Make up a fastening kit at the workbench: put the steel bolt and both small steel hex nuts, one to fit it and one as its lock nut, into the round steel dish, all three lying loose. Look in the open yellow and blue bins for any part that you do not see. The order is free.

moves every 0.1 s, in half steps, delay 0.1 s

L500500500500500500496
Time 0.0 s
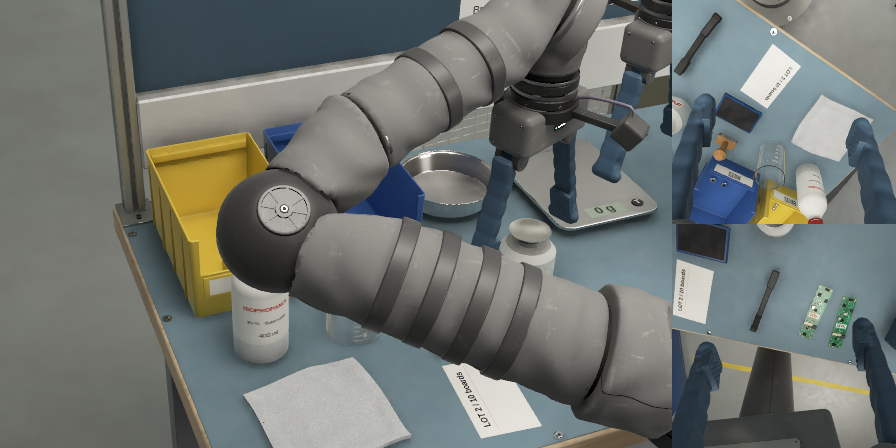C535 R590664527500600500572500569124e648619584 L550666485500600500428501430124e489626434

L491502506500492500500
L477506517502478502487
L457510536502456502500
L434516553504434501483
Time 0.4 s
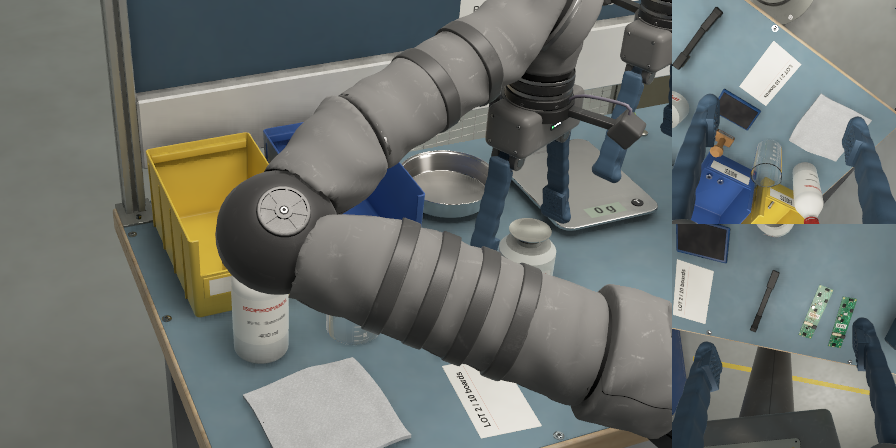C535 R590664527500600500572500569124e648619584 L548666487500600501432501427111e489627433

L413520572506414501500
L395524584508396500490
L383526593509386502500e493534504
L376528598511378502489
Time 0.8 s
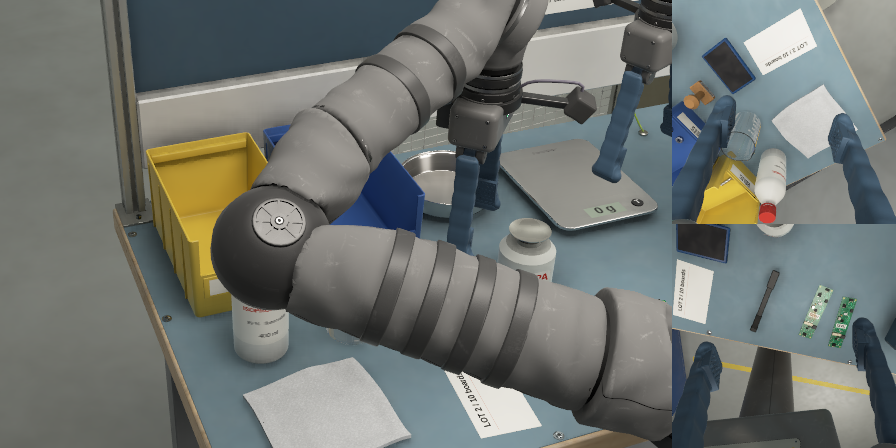C535 R590664527500600500572500569124e648619584 L535669497500600503470503405090e488629432

L374530599510376500500
L374530601512374499489
L372530601514374499500
L372530601514374497489
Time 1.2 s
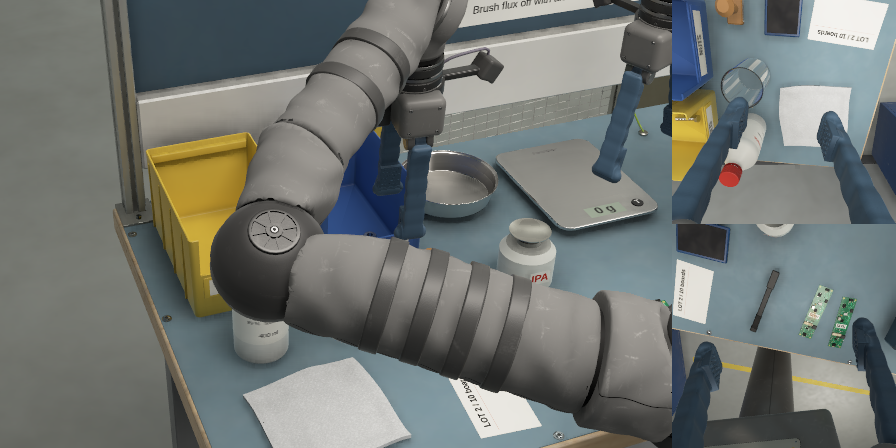C535 R590664527500600500572500569124e648619583 L517673512497600506533507406068e487634434

L372530601516374497500e507544550
L372530601517374494490e510546557
L374530601517374494500e513542563
L374528601517374492491e518528566
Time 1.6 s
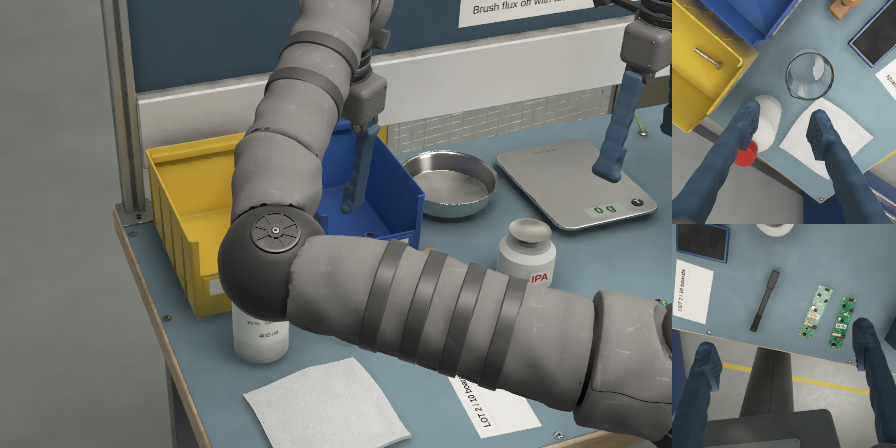C535 R590664527500600500572500569124e648619583 L497678527495599511584510446046e488640441

L380534599519376492500e523526569
L387544594518380490497e525524566
L403556580518390490500e523532558
L422566566517404492500e518532545
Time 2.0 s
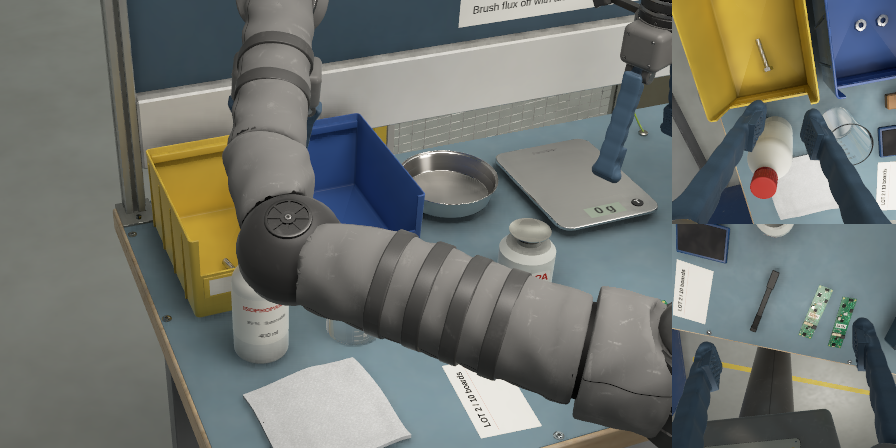C535 R590664527500600500572500569124e648619583 L480683541493599514599506508034e491644452

L445570549513426493500e513536530
L466566534511448496500e507536515
L484552520508468498500
L494532510
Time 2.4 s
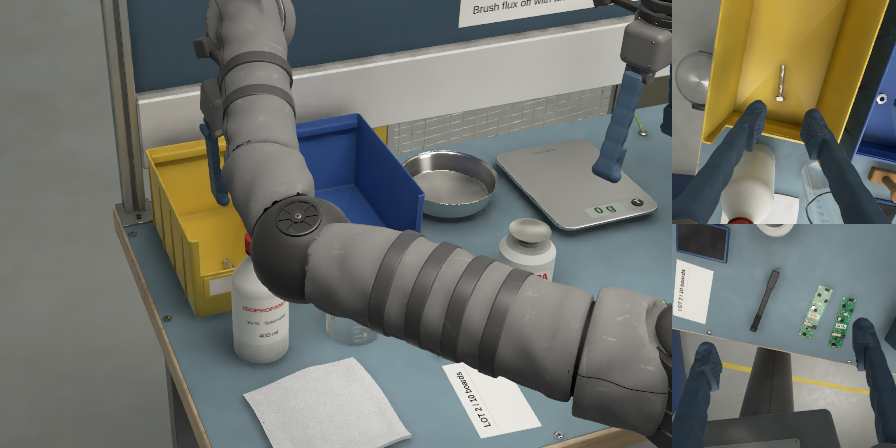C535 R590664527500600500572500569124e648619583 L471693549491598517589500545034e494649458

L499516504
hold
hold
hold
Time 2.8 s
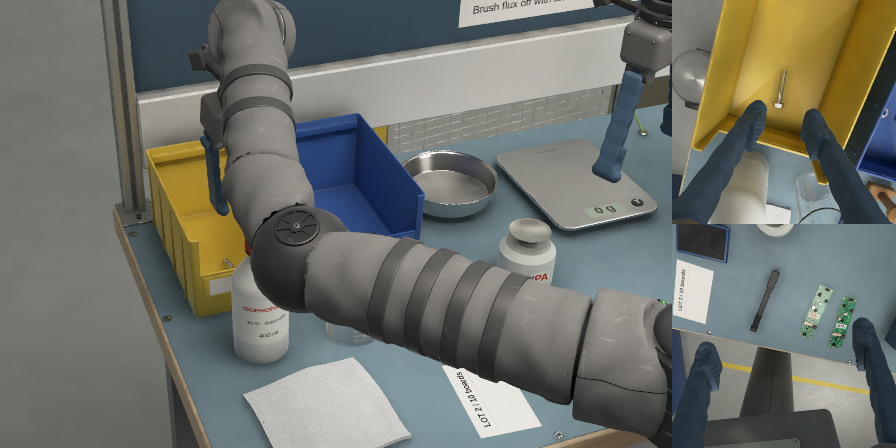C535 R590664527500600500572500569124e648619584 L471696549490598518587500550034e494652458

L500502500
L498516502
L497536505
L493566508
L492592510
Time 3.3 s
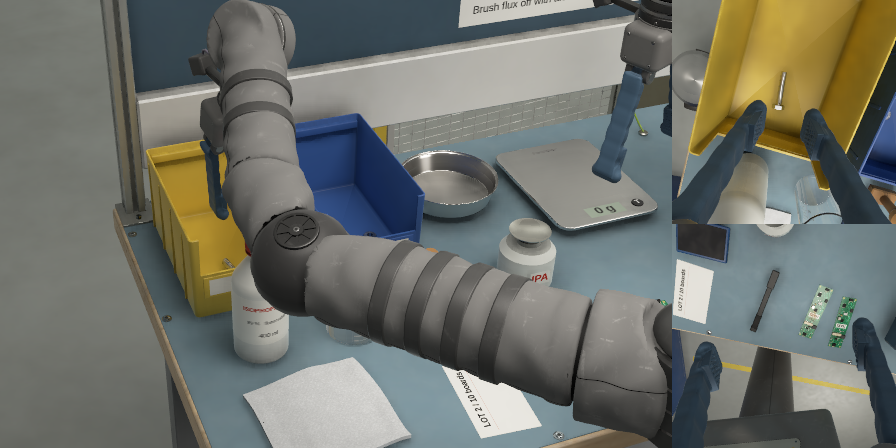C535 R590664527500600500572500569124e648619584 L470699550490598518587500550034e494653458

L492606510
L492608510
L494592510
L495570507
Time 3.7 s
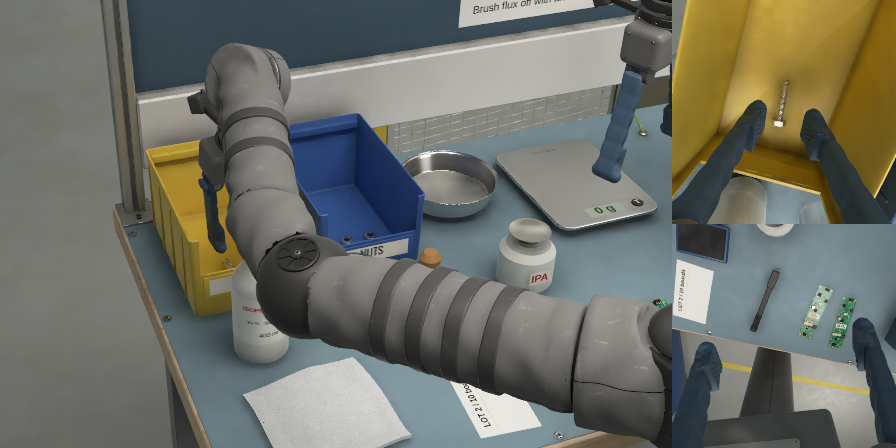C535 R590664527500600500572500569124e648619584 L469714551490598518587500550034e495660459

L497542505
hold
hold
hold
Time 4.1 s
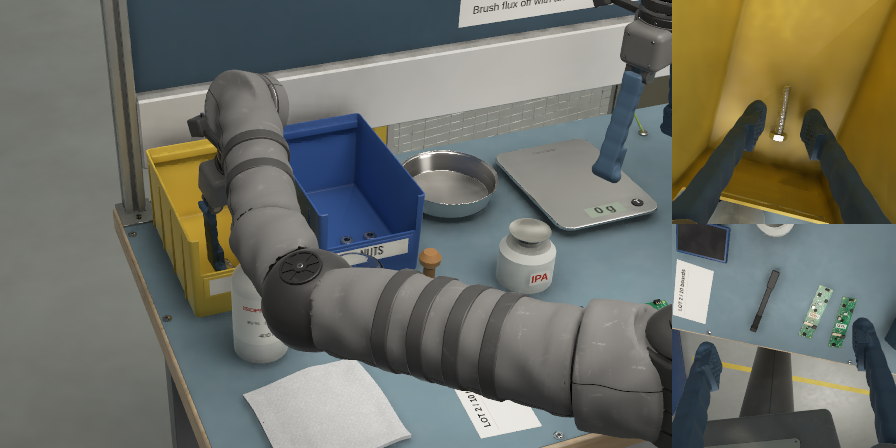C535 R590664527500600500572500569124e648619583 L468721552490598518587500550034e496665460

L500502500
hold
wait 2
L498516500
L497530503
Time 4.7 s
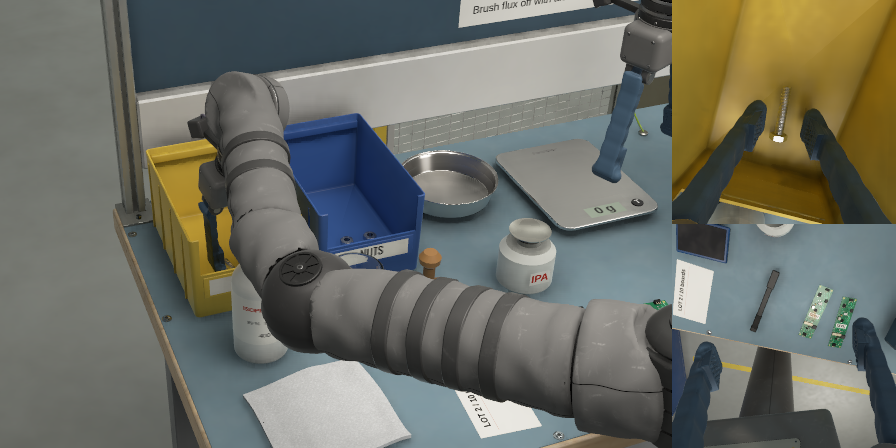C535 R590664527500600500572500569124e648619584 L468721552490598518587500550034e496665460

L497538503
L499534504
hold
hold
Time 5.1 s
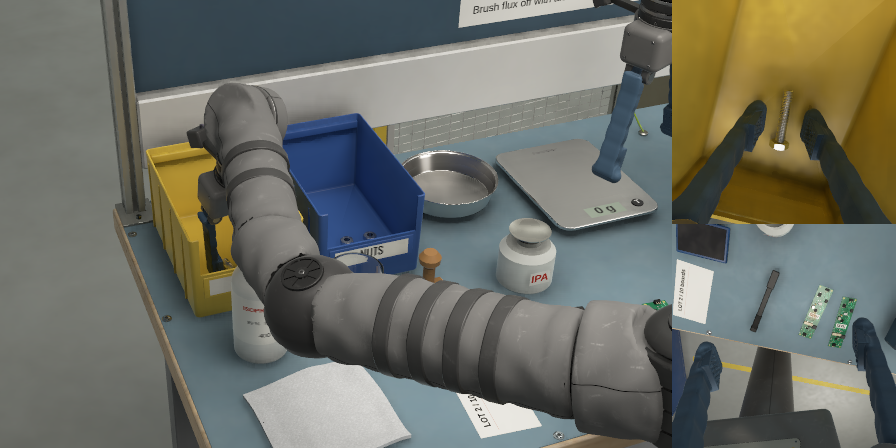C535 R590664527500600500572500569124e648619584 L468726552490598518587500550034e497667460

L500506500500500500490
L500506500500500500490
L500506500500500500490
hold
hold
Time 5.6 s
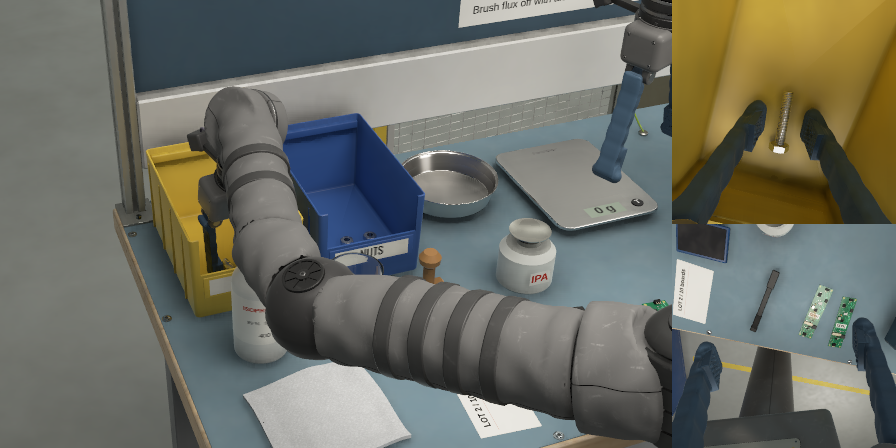C535 R590664527500600500572500569124e648619584 L468726552490598518587500550030e497668460

L500506500500500500476
hold
hold
hold
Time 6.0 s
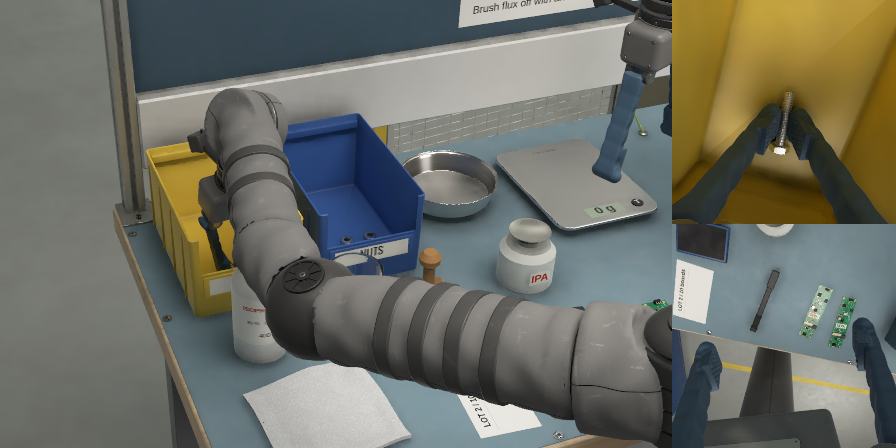C535 R590664527500600500572500569124e648619584 L468727552490598518587500550008e497668460

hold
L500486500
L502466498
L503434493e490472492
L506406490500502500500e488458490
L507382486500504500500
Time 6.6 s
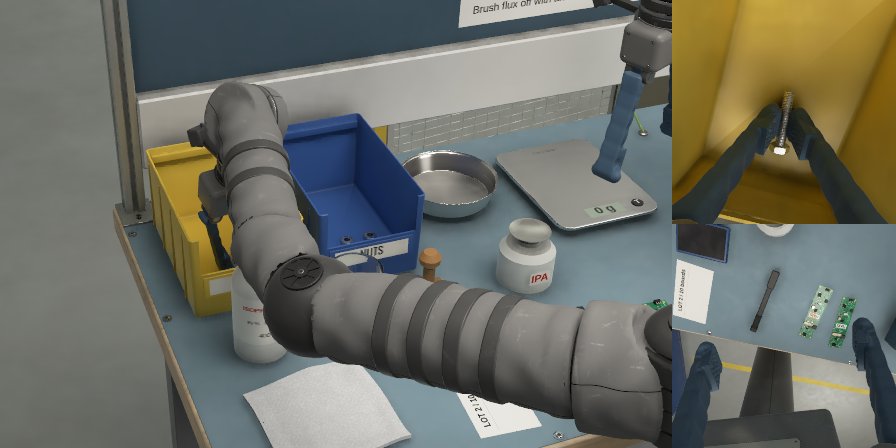C535 R590664527500600500572500569124e648619584 L468723552489598518587500550008e496666460

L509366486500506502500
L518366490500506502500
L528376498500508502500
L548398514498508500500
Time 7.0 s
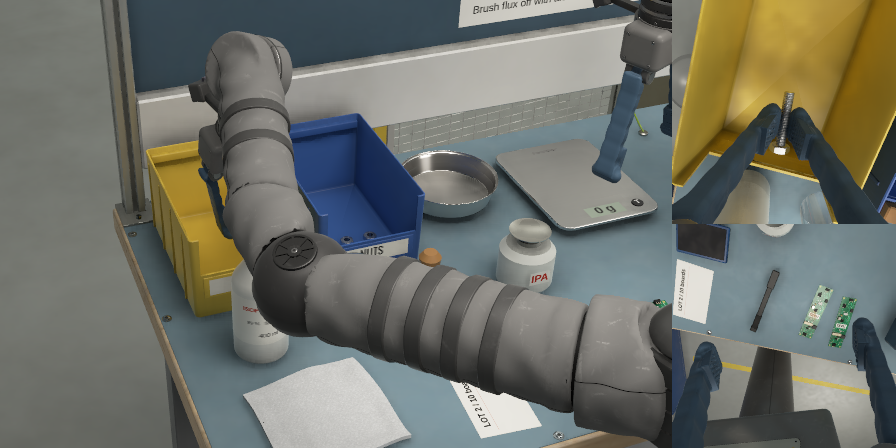C535 R590664527500600500572500569124e648619584 L469705550489598519588501548008e494657458

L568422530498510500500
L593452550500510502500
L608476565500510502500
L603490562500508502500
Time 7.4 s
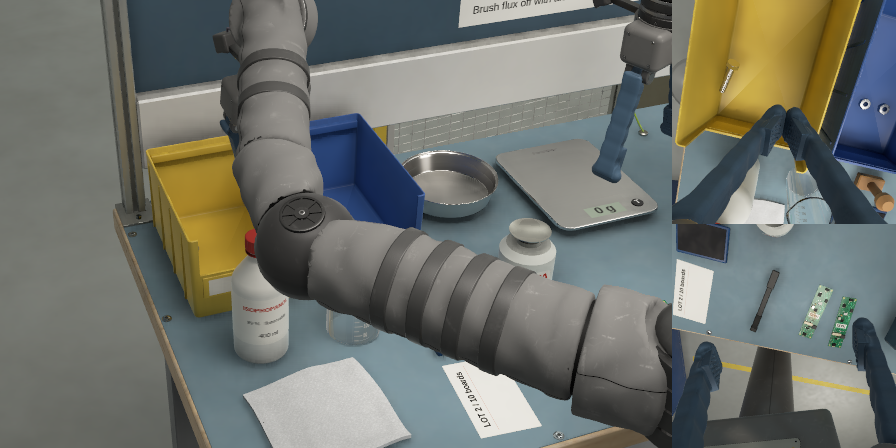C535 R590664527500600500572500569124e648619583 L478691554489597519590501543000e495649461

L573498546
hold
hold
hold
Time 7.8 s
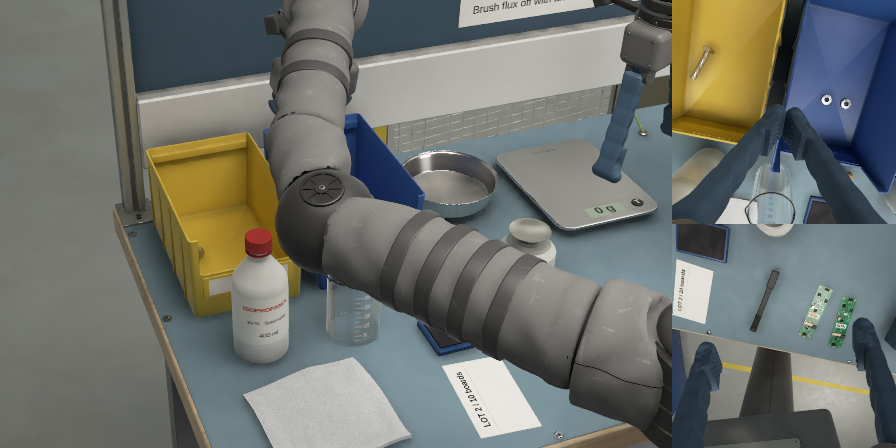C535 R590664527500600500572500569124e648619583 L491690561489597520591502540000e499647468

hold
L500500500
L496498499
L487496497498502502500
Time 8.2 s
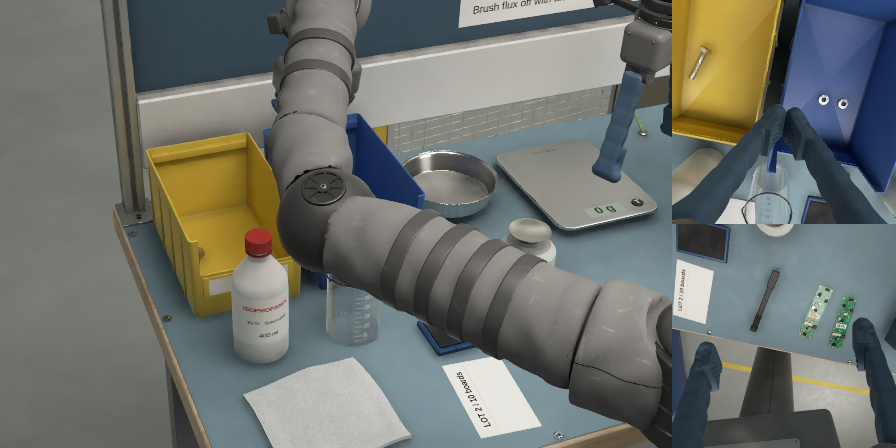C535 R590664527500600500572500569124e648619584 L491690562489597520592502540000e499647468

L470494492497504505514
L444496487494508510509
L417502483490510512515
L389512479487512515500
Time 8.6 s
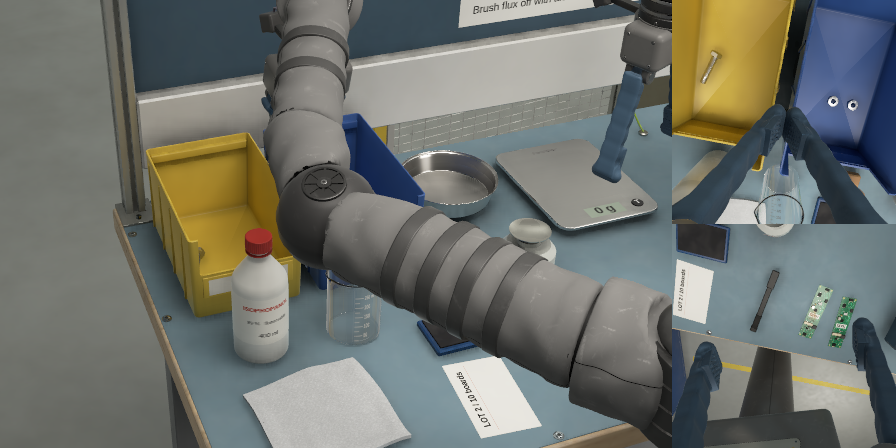C535 R590664527500600500572500569124e648619584 L486690561487597518592505538003e499646468

L374530476485516516507
L375550478483518518500
L388572481483518518504
L412596488483518518500
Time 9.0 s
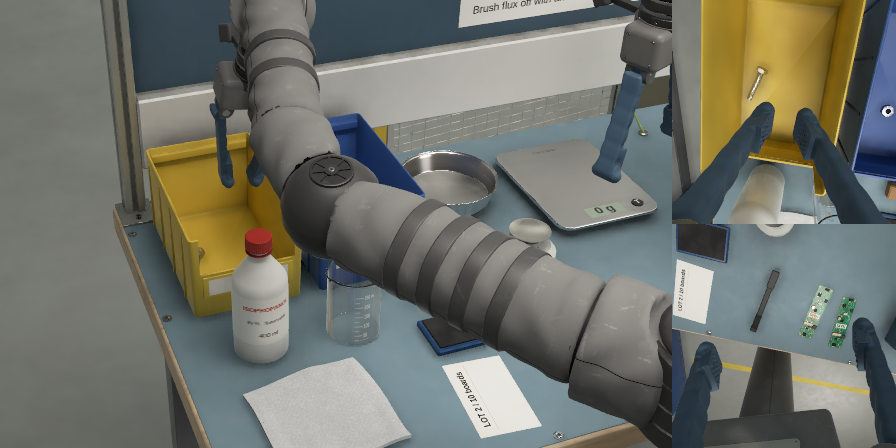C535 R590664527500600500572500569124e648619583 L468694557481597512594515530021e500644469

L435614494485516517500
L457618499488512513500
L472610502492510510500
L480590502
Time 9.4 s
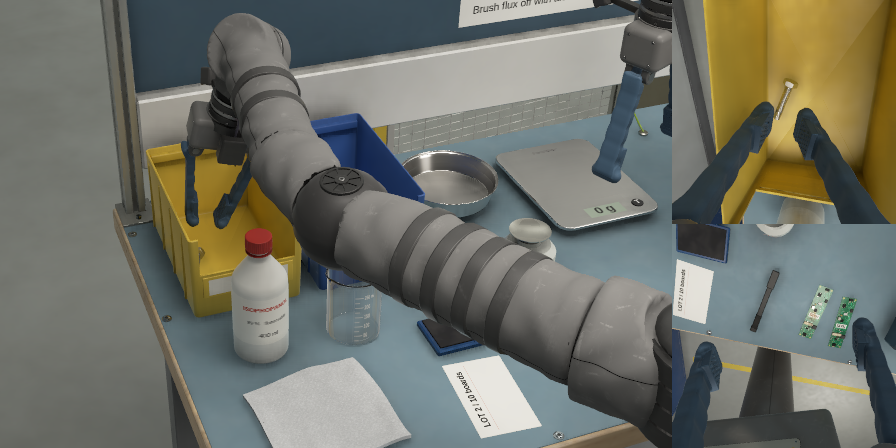C535 R590664527500600500572500569124e648619583 L458710556474596506595524521021e503650473

L488566503
L492538502
L496520501500500502500
hold
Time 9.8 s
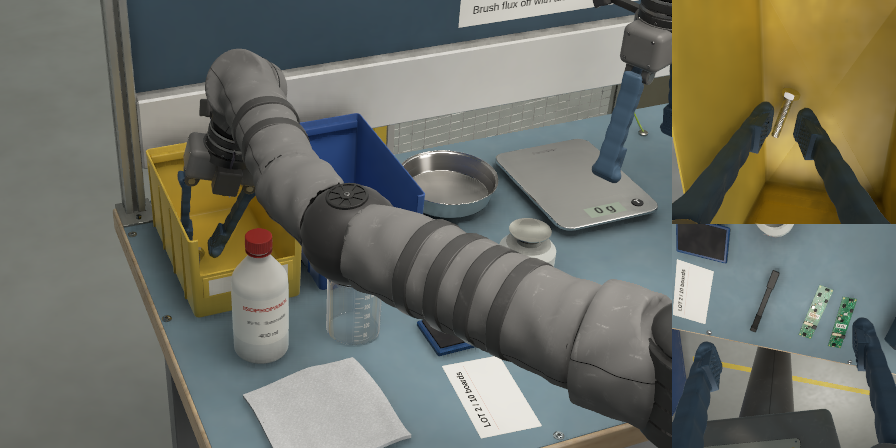C535 R590664527500600500572500569124e648619583 L456720556473596505595526518021e505656475

hold
hold
L498516498500502500500
L493532497500504500500
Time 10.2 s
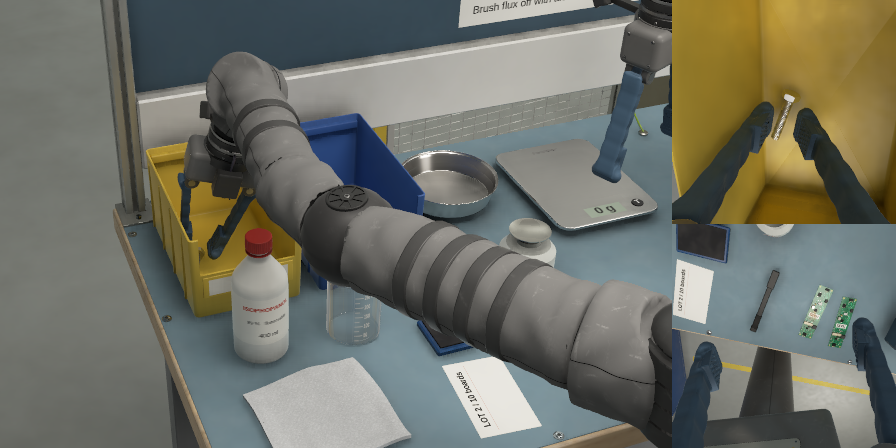C535 R590664527500600500572500569124e648619584 L456721557472596506595526519021e505657475

L493538497
L494534499
L496520501
hold
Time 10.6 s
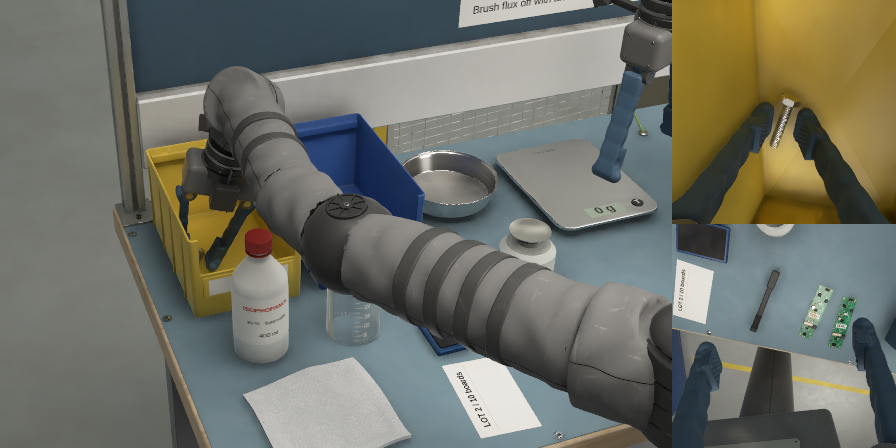C535 R590664527500600500572500569124e648619584 L455726556472596506595526517021e505659475

L498508500
L498508500500500500479
hold
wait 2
L498506500500500502500
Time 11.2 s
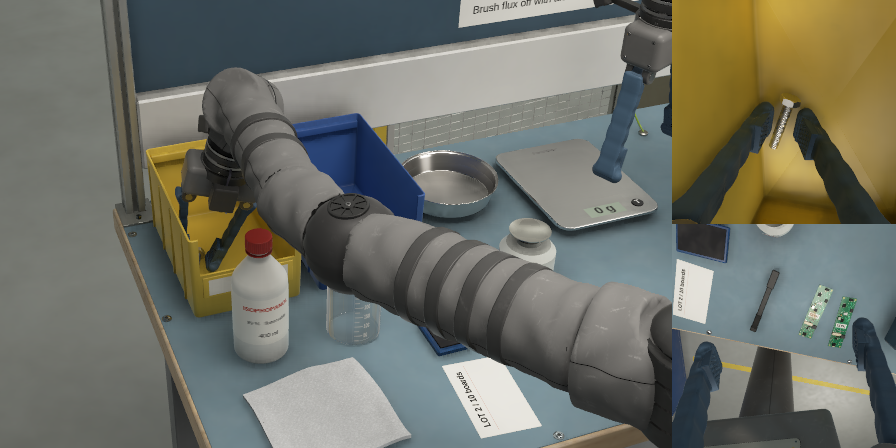C535 R590664527500600500572500569124e648619584 L455726556473596506595526517020e506660476

L500504500
hold
hold
hold
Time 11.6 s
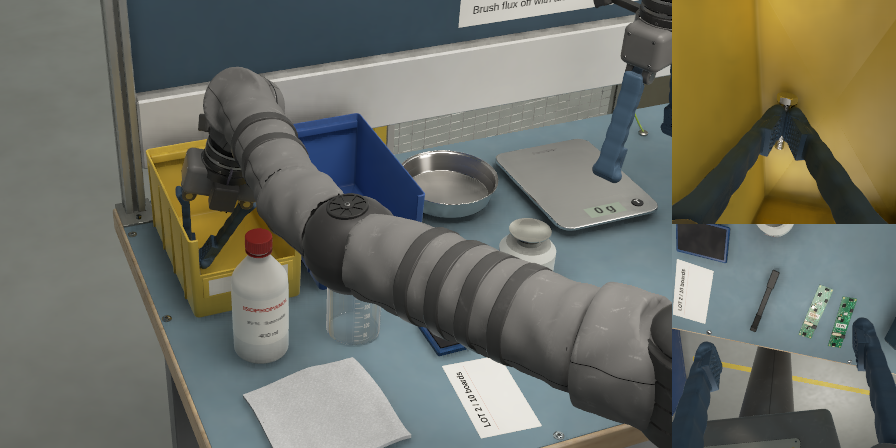C535 R590664527500600500572500569124e648619584 L455725556472596506595527517000e505660475

L500500500
hold
hold
hold
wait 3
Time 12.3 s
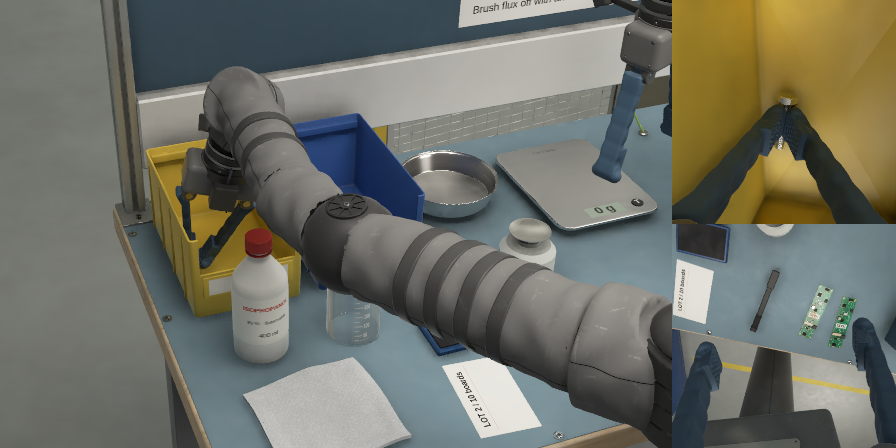C535 R590664527500600500572500569124e648619584 L455725556472596506595527517000e505659475

hold
L500500500500500500515
hold
hold
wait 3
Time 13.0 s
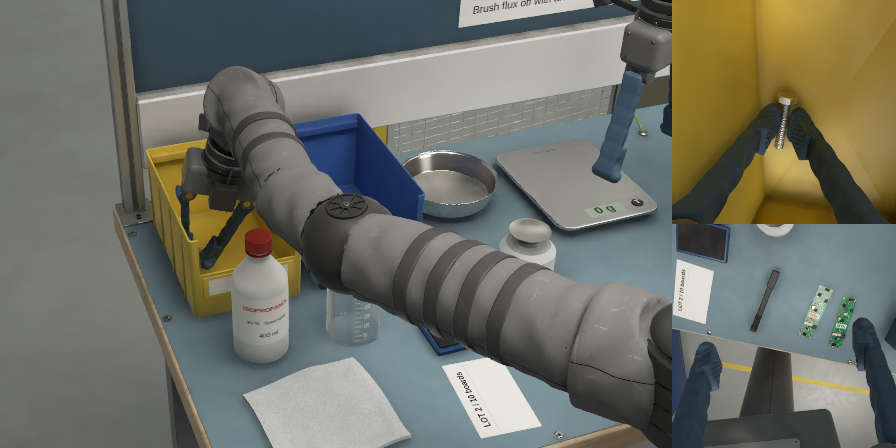C535 R590664527500600500572500569124e648619584 L455725556472596506595527517020e505659475

hold
L507502503503498495500
L515504505506496490500
L522506508511496483500
L527504511514496481500
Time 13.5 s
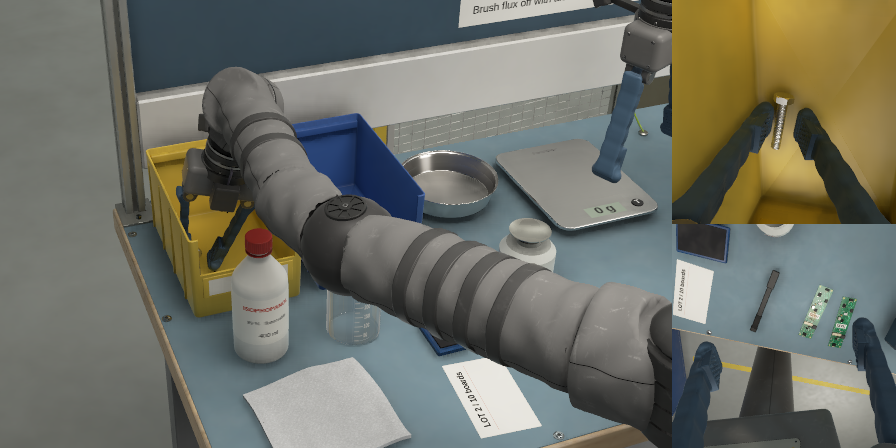C535 R590664527500600500572500569124e648619584 L456726557474596507595524518021e505660475

L529504510517498476500
L531506512517498474500
L529508512515500474500
L525508511513502477500
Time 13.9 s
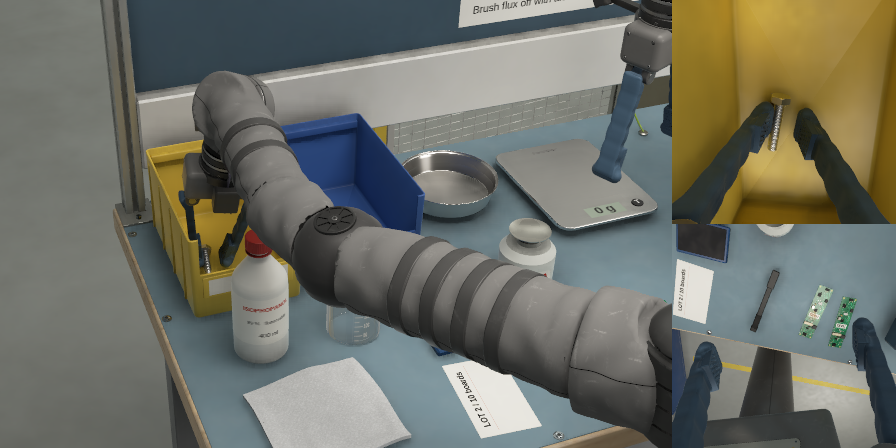C535 R590664527500600500572500569124e648619584 L461726558486598515597511521021e503661472

hold
L509502504
hold
hold
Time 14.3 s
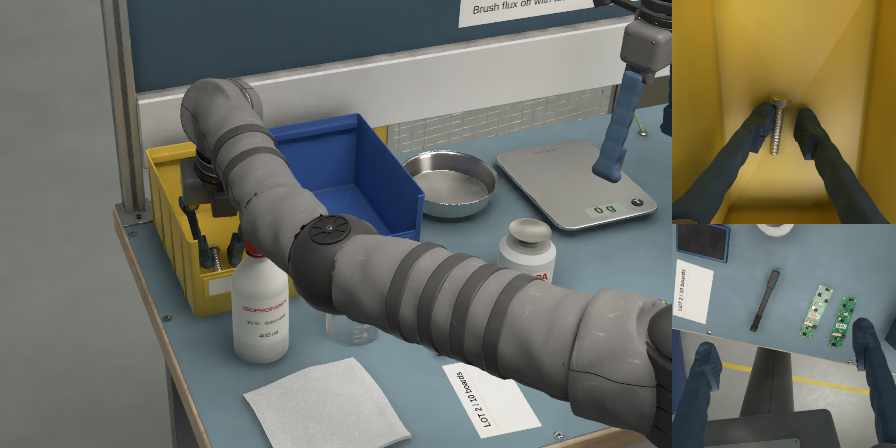C535 R590664527500600500572500569124e648619584 L463727559494598520598502520021e502662471

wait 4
L502502500
hold
hold
hold
L500504498
L501506496
L502506491500500500479
